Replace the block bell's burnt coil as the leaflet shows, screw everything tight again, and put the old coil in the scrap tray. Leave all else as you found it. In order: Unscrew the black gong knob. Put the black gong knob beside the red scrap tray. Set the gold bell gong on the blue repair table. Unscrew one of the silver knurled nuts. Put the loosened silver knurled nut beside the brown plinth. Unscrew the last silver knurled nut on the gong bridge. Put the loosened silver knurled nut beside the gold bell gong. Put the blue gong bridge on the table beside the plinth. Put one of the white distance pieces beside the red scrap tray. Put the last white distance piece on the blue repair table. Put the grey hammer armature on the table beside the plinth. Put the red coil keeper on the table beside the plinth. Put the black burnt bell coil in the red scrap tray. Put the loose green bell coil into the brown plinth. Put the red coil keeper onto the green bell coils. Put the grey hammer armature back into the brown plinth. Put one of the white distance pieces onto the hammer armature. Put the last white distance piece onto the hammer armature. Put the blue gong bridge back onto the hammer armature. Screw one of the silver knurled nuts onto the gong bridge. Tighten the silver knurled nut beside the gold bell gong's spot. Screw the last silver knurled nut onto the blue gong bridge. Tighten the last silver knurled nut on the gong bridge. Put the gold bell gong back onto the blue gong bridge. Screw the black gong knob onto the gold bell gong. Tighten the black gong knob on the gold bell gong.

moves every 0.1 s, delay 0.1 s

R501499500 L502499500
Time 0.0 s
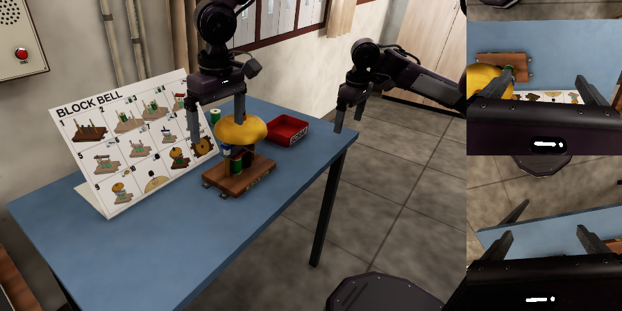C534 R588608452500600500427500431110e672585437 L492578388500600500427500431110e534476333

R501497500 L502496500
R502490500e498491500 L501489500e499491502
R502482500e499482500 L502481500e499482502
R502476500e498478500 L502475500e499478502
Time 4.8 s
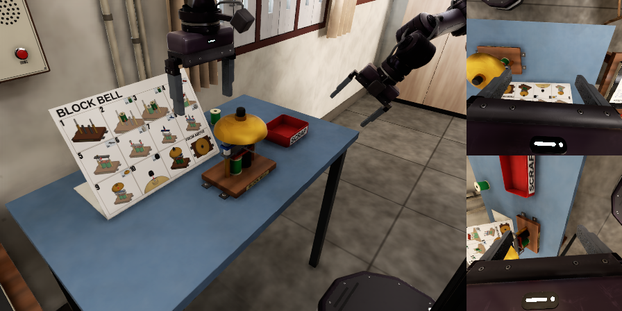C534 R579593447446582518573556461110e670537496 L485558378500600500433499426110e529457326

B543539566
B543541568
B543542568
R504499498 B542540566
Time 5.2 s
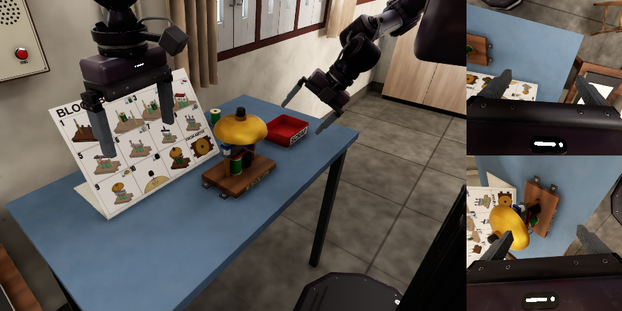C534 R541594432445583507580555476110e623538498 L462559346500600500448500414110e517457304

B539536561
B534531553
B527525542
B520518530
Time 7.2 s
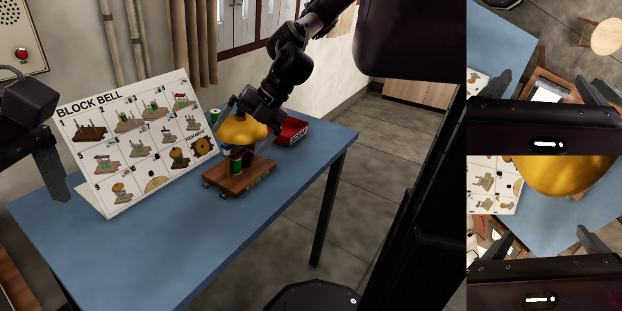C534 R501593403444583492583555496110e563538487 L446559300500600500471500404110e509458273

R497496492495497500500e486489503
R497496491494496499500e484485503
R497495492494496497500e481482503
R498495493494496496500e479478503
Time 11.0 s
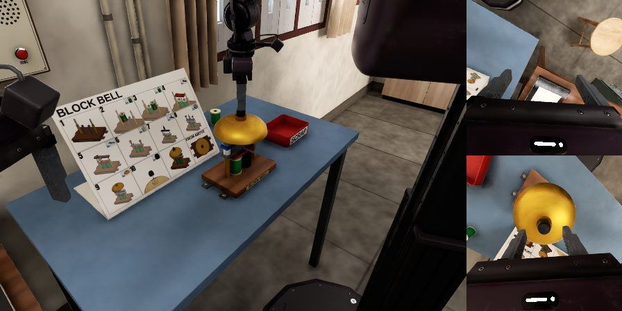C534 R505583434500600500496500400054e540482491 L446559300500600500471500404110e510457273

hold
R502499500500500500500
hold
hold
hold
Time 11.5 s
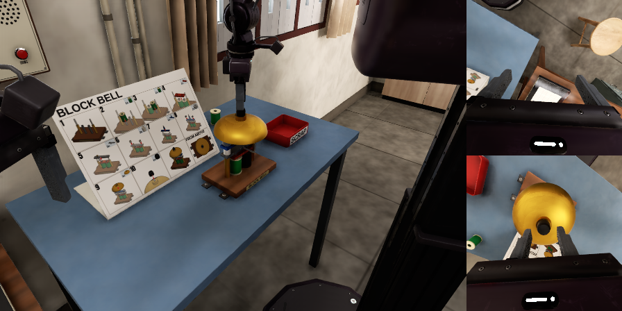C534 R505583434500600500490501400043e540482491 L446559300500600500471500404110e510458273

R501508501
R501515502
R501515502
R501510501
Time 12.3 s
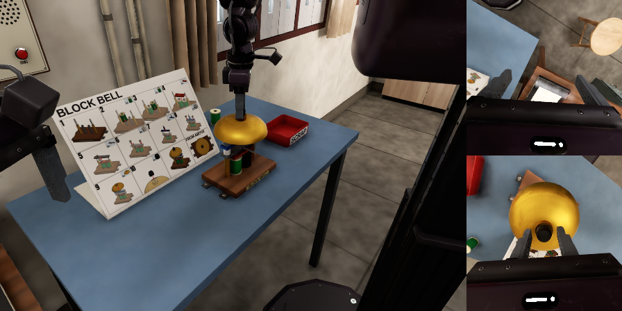C534 R505589434500600500490501400043e538486491 L446559300500600500471500404110e510458273

hold
hold
hold
hold
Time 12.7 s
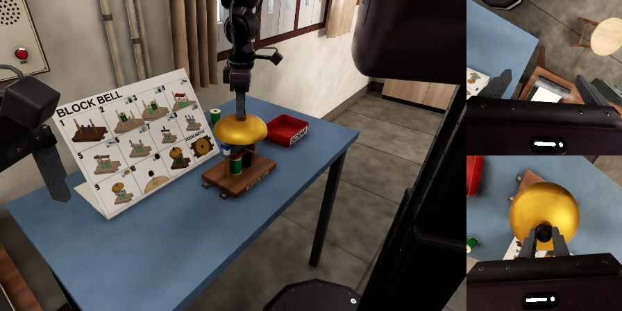C534 R505589435500600501490500400025e539486491 L446559300500600500471500404110e510458273

hold
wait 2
R501500500500476500500e496494496
R501500500500453500500
R501500501500445500500
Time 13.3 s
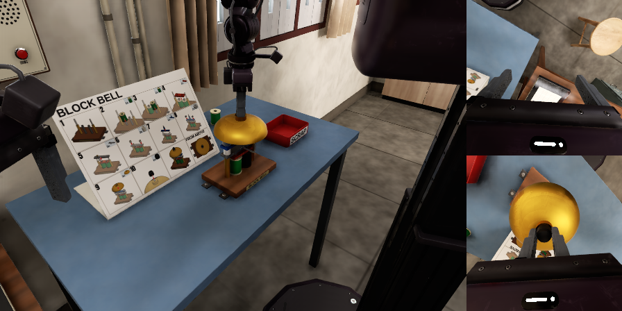C534 R505589435500600500515501401025e538485490 L446559300500600500471500404110e510458273

R501500501500444499500e496489496
R501500501500444499500
R502500501500444500500e499498499
R501500501500444500500
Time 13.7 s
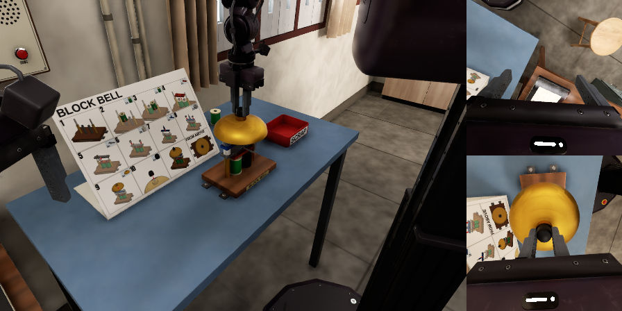C534 R505589434500600500584500446025e537480489 L446559300500600500471500404110e509457273

R501500501500444500500
R501500501500444500500e500502501
R501500501500443500500
R501500501500444500500e499501499
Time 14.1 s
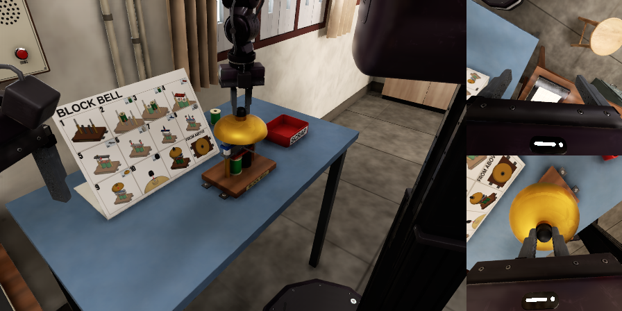C534 R505589434500600500596500528024e537480489 L446559300500600500471500404110e510457273

R501499501500444500500
R501499501500444500500e499498499
R501499501500444500500e500504501
R501499501500444500500
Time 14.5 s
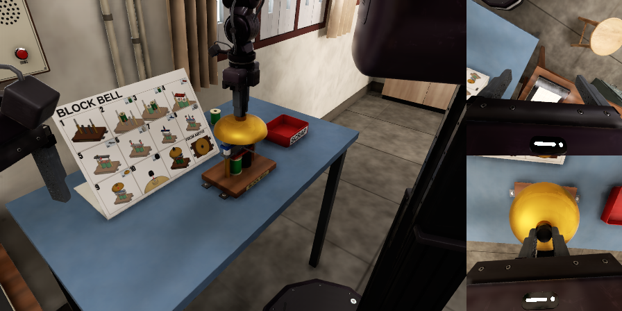C534 R505589435500600500542500591024e537480489 L446559300500600500471500404110e510458273

R501499501500444500500e498500498
R501499501500444500500e499501499
R501499501500444500500
R501499501500444500500e499501499
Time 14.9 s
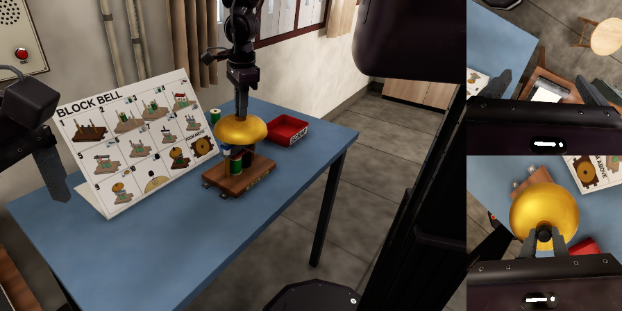C534 R505589435500600500459500591024e537480489 L446559300500600500471500404110e510458273

R501499501500444500500
R501499501500444500500e498500498
R501499501500444500500e500502501
R501499501500444500500
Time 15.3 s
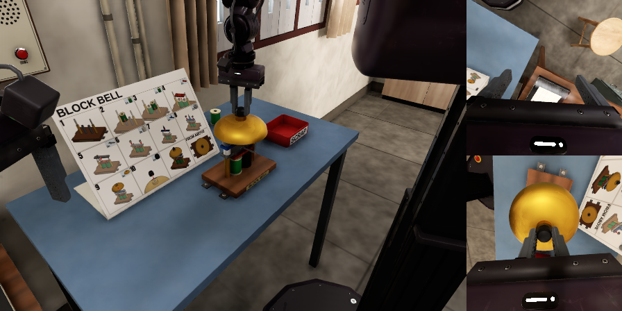C534 R505589435500600500404500529024e537480489 L446559300500600500471500404110e510458273

R501499500500444500500
R501499500500444500500
R502500500500447500514
R502500501500463500511
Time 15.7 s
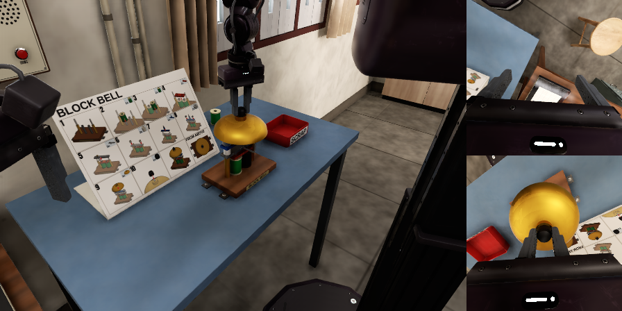C534 R505589435500600500415500447024e536478487 L446559300500600500471500404110e510458273

R502499501500481500500e497494495
R502499501500492500500
hold
hold
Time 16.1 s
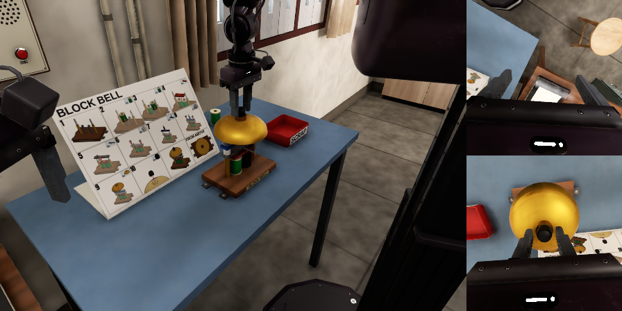C534 R505589435500600500433500426038e536475486 L446559300500600500471500404110e510458273

hold
hold
R501500500
hold
hold
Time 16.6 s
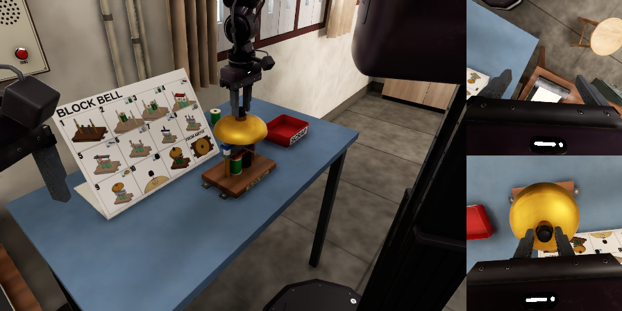C534 R505589435500600500433500426035e536475486 L446559300500600500471500404110e510458273

hold
R502499501500523500500
R501499500500546500500
R501500501500554500500
R501500501500555500500
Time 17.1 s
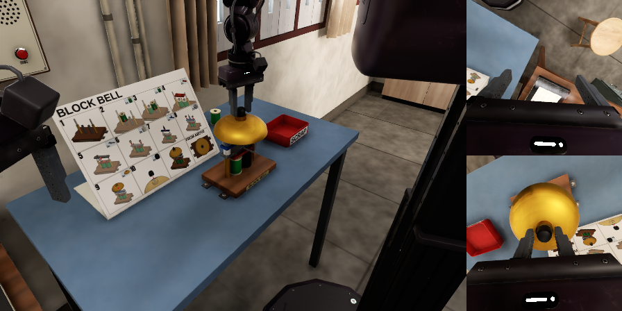C534 R505589435500600500412500453035e536477487 L446559300500600500471500404110e510458273

R501500500500555500500e501509503
R501500500500555501500
R502500500500554501500
R502499500500554500500
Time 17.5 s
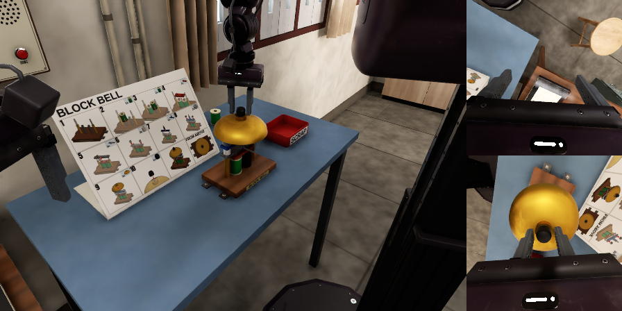C534 R505589435500600500406500534035e538482489 L446559300500600500471500404110e510457273

R502499501500554500500
R501500501500554500500e502508503
R501500501500555500500
R501500501500555500500
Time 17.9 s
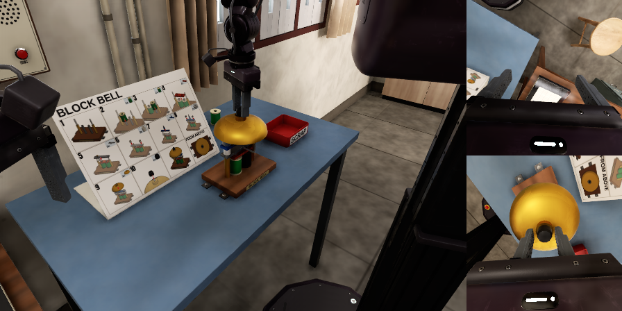C534 R505589435500600500461500592035e539487491 L446559300500600500471500404110e510457273

R502500501500554500500e501508501 Le497500503
R502499501500555500500
R501499500500555500500
R501500500500554500500
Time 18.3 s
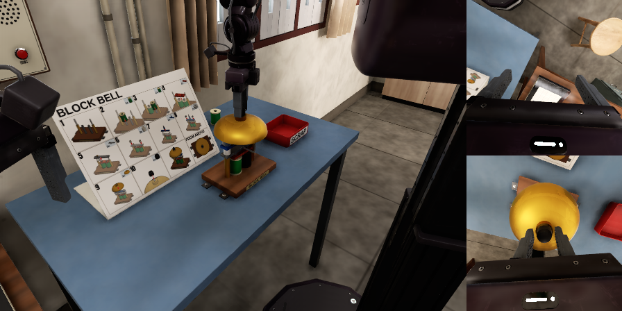C534 R505589435500600500543500590035e540490492 L446559300500600500471500404110e510458273

R501500501500554500500e500506500
R501499501500555500500
R502499500500555500500e498498499
R502500500500554500500
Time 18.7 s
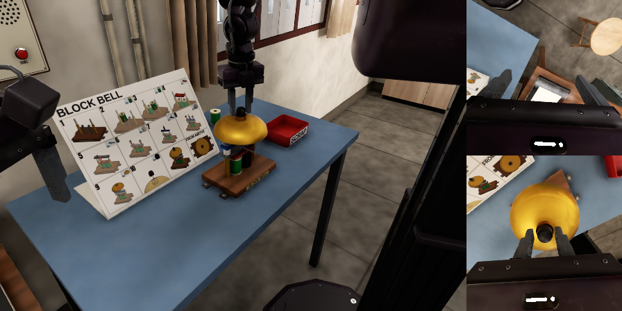C534 R505589435500600500596500529035e541494493 L446559300500600500471500404110e510458273

R501500500500554500500e499501500
R502500501500555500500
R501499501500554500500e498497499
R502500501500554500480
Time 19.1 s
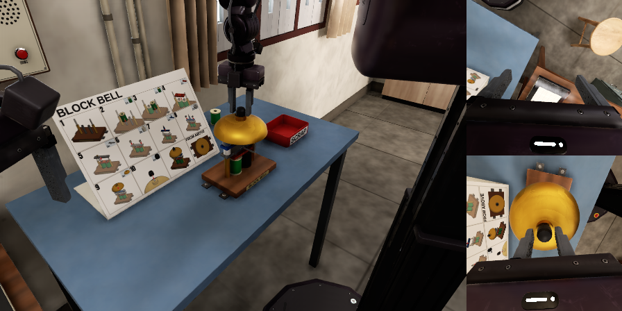C534 R505589434500600500586500449035e541494493 L446559300500600500471500404110e510458273

R501500500500555500500e498503498
R502500500500551500500
R501499501500532500500
R502499500499507500500
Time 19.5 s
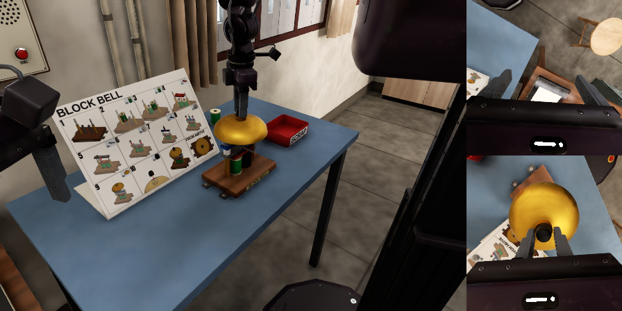C534 R505589435500600501522501402025e541494493 L446559300500600500471500404110e510457273

R502499500499478500500
R502499500500456500500
R502499500500447500500e497491499
R502499501500446500500
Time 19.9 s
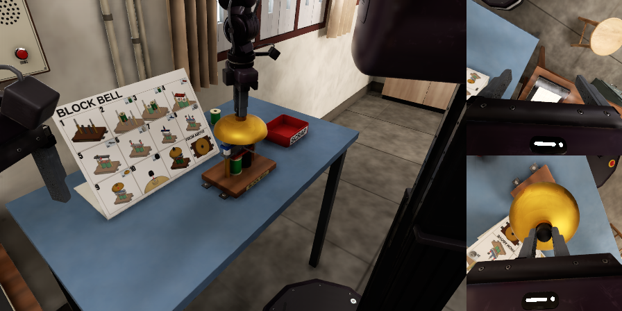C534 R505589434500600500546501411025e541494493 L446559300500600500471500404110e510457273

R502499501500446500500
R502499501500446500500e497490498
R502499501500446500500
R502499501500446499500
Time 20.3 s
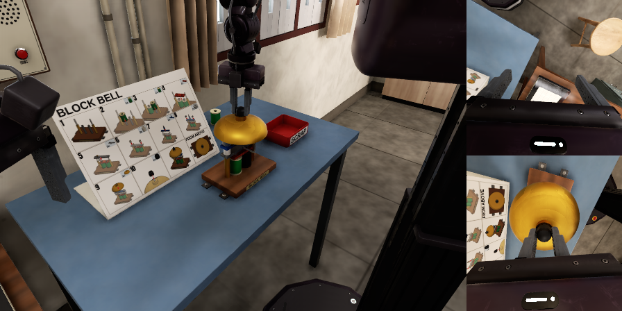C534 R505589434499600500596501473025e540490492 L446559300500600500471500404110e510457273

R501499501500446499500e496491497
R501499501500445500500
R501499501500445500500
R501499501500446500500e495489494
